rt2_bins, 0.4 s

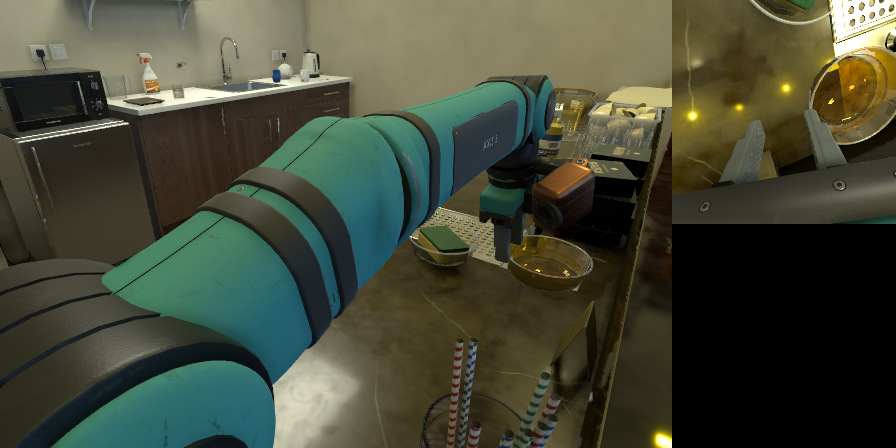R 903 -12 111, 22 -9 -97, 97 -7 22, 41. Camera 286 -139 424, 71 55 -44, 61 -79 0

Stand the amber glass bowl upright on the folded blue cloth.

0 147 112 118 128 124 120 160
